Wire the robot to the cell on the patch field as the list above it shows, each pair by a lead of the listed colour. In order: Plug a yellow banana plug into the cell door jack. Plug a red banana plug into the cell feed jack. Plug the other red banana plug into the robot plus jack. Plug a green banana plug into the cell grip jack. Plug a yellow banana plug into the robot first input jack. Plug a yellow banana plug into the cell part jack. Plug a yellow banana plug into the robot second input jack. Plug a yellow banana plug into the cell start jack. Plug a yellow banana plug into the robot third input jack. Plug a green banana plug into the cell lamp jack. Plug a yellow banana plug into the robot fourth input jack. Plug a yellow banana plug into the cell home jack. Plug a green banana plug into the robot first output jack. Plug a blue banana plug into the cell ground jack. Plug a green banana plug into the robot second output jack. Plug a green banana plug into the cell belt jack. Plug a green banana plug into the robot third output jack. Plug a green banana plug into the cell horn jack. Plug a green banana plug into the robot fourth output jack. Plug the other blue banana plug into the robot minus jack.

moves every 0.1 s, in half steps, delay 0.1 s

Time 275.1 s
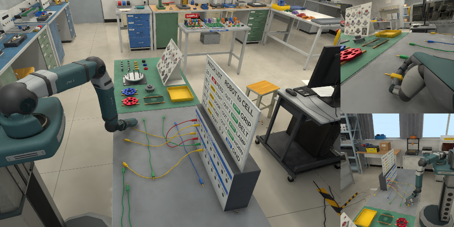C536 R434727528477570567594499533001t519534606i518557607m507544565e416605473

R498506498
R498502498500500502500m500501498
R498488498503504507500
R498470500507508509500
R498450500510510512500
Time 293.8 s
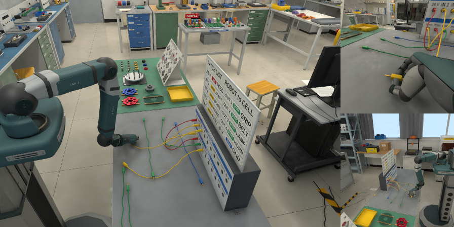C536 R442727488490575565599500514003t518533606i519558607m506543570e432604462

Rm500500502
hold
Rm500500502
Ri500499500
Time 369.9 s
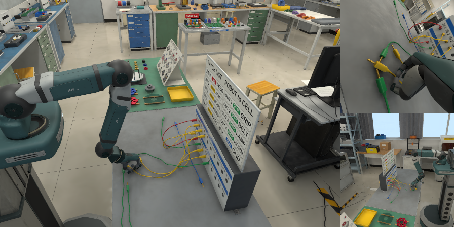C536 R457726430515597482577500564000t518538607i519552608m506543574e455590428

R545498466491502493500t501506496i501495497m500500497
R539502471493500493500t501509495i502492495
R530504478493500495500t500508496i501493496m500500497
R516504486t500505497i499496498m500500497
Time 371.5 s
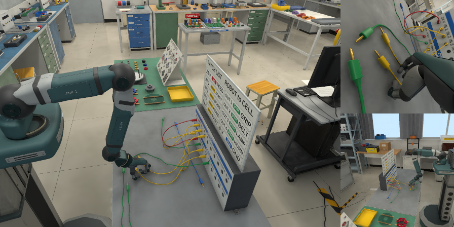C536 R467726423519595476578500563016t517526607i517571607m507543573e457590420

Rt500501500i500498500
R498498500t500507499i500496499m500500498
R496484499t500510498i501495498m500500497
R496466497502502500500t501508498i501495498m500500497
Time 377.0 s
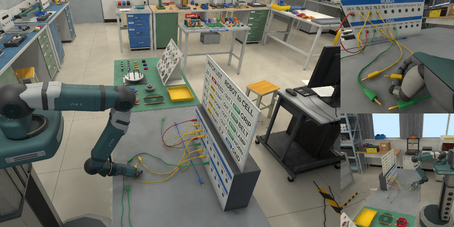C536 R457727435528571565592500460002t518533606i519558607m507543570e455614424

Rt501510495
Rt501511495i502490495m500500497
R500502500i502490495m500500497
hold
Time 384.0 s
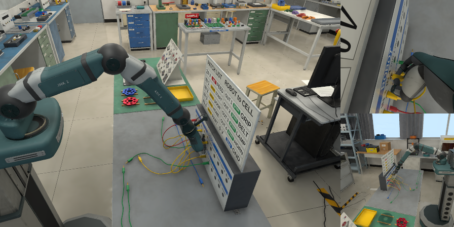C536 R543686442550557565507572431002t515535606i518558609m507545562e454572415

R512498504
R509498505
R511496506
R512494504
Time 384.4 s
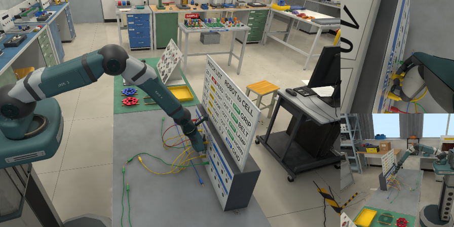C536 R543686442550557565507572431002t515535606i518558609m507545562e454572415

R506496501
R500498498
hold
hold
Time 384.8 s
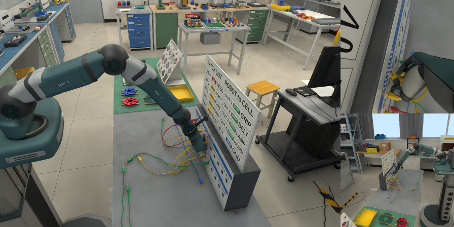C536 R543686442550557565508572431002t516535606i518558609m507545562e454571415

hold
Rt503509496i502490495
Rt499500500i500499500
Rt500498500i500502500
Rt500495502i499504500
Rt500491501i499511499m500499503
Rt501492501i499511498m500499506
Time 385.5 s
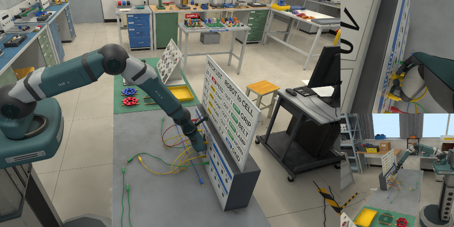C536 R543686442550557565508572431006t515532607i518561609m507545562e454571415

Rt501496500i499506499m499500507
R498500500500500500500t502500499m499500506
R490492497500500498500t501501499m500500505
R475478490501500494500i500499500m500499504
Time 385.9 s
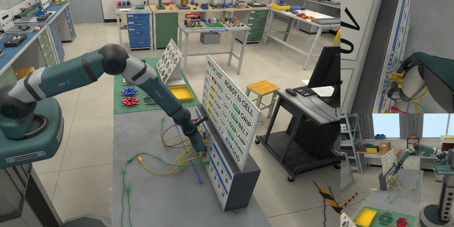C536 R543686442550557565508572431016t517526607i517569608m506545570e454571415

R454464483499498492500m500499503
R430456480497490492500
R414454481491482493500m500500501
R401454483485472494500
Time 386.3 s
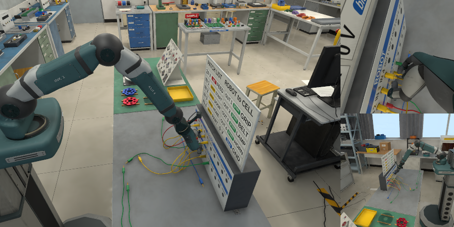C536 R532678439551555567515571431014t517526607i517568608m506543574e448557413

R395458487481464495500
R393460486479462495500
R395468489479460495500
R396482491477458495500
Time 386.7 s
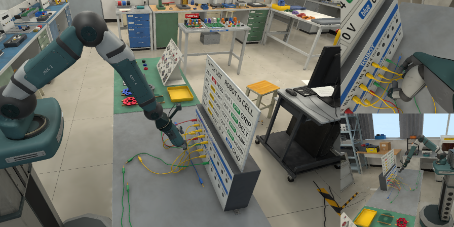C536 R511670435537562569535560428014t517527607i517568608m506544574e438543410

R406504494475454492500
R421528501473452490500
R435552505473452490500
R442568508473452488500
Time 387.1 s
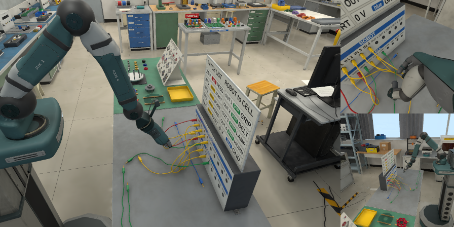C536 R492673434519573566561544434014t517527607i517568608m506544574e436541411

R448574507473452488500
R452574507474452486500
R456572508474452486500
R456572510474454486500
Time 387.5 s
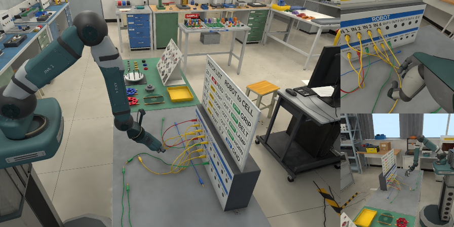C536 R481688434506583555584526452014t517527607i517568608m506544574e444552415

R456572512474454486500
R456572510474454486500
R456574510474454486500
R456574510474454486500
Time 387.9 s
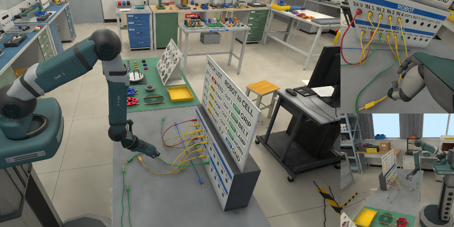C536 R472703435498592539597511479014t517527607i517568608m506544574e451567421

R460566508476458486500
R467552507482466487500
R477534505487478492500
R490516503494490497500
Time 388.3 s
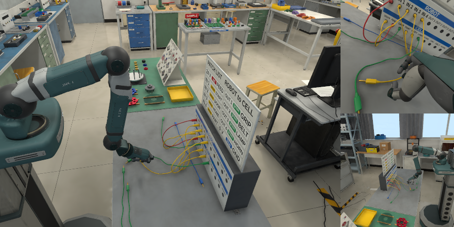C536 R465716436498597524600500505014t517527607i517568608m506544574e454580425

R498504502
R500500502500500500500
hold
R499504510500498500500t500501499i500498499
R494514525502494500500t501503499i501496499m500500498
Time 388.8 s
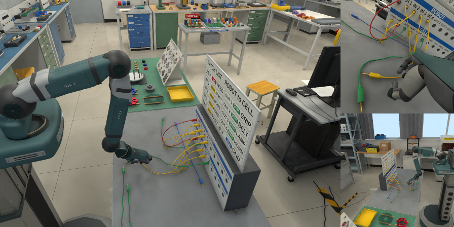C536 R464717437498598522600500508014t517527607i517568608m506544574e453580426

R490522539504492501500t500501500i500499500m500500501
R490526543504492501500t500503499i500497499m500500499
R492526537502492500500t500499501i500501501m500500501
R494528529502494500500
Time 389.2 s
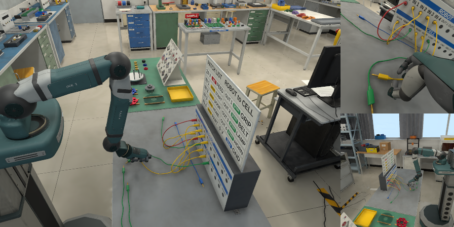C536 R462721444497597524599500514010t517529606i518565607m506543573e452586433

R495526521502494500500m500500501
R495522518
R498514514500496500500
hold
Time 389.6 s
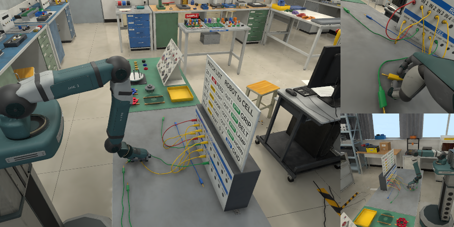C536 R461726448496597524599500517012t517528607i518566608m506543574e451590436

R500502502
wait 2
R500500500t500505500i500495500
hold
Ri500495500
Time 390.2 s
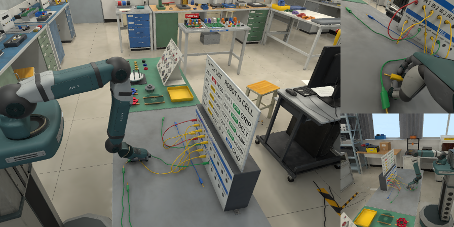C536 R461727449496597524598500518009t517530607i518564608m506543574e451590436

Ri500497500
R498500498506508501500
R498500498518520501500t500498500
R498502498528532500500t501501499i501495498m500500499
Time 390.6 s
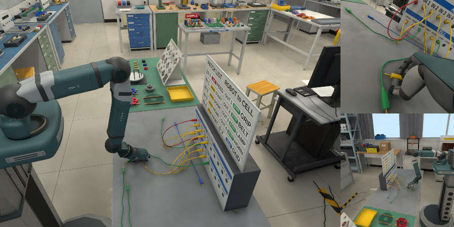C536 R461727449496596527599500514004t517533607i518561608m506543574e451591436

R498502500538540500500t501504497i502493496m500500497
R498502500545540498500t501506497i502492496
R498504500549540495500i501494498m500500497
R498504498546532493500t500504499i500496499m500500497
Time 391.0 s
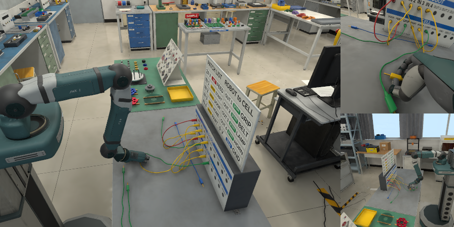C536 R461727450507585552599499488002t519533605i519557607m506543571e452601435

R496504497535524493500t499503499i499497499m500500497
R498502498523514495500t499501499i500498499m500500497
Ri500499500m500500497
Rt500501500i501498500m500501499
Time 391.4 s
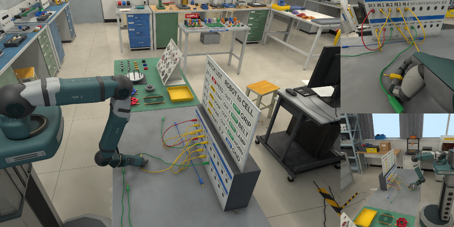C536 R461726450519571568596500473002t518534606i518558607m506544568e451609435

R500502500i500498500m500500501
Rt499500500m500500503
Rt500503499i500496499
Rt500507497i501493497m500500501
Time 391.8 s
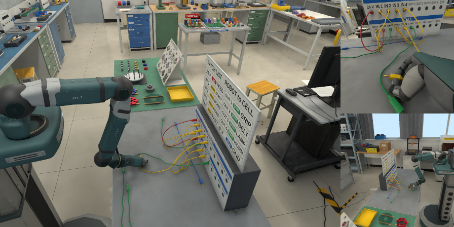C536 R461726450519571568596500473002t518533606i518557608m506543569e451609435

Rt501510495i502490494m500501498
Rt501511494i502489494m500500497
Rm500500497
R498502500m500500497
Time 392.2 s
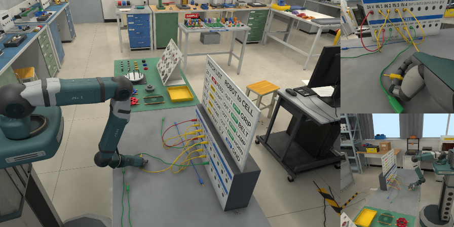C536 R461726450519571568596500473002t518534606i518557608m506544566e451609435

hold
Rm500501498
hold
R500500500
R500490500504502501500
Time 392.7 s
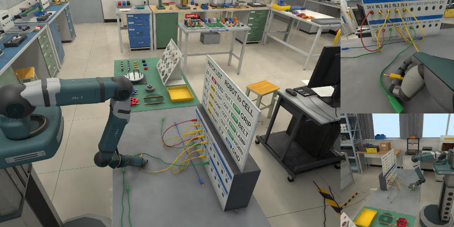C536 R461726450519571568596500473002t518534606i518557608m506545564e451609435

R502474498508506501500
R502458498514510504500t500508497i502492496m500500499
R500446498516512504500t500505498i501494497
R498446500516510504500
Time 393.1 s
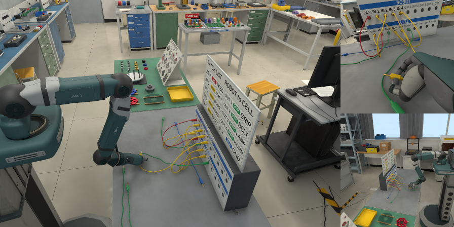C536 R461719450522566572594505467002t518534606i519557608m506545563e452603435

R498456500514508502500
R498472500510506501500
hold
hold
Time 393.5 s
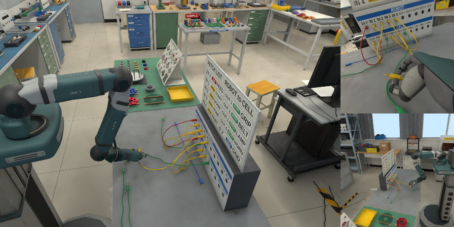C536 R461712450524561575593508464002t518534606i518557608m507545563e452599435

hold
R505482481507512507500
R510464459514524514500
R514446443521534521500
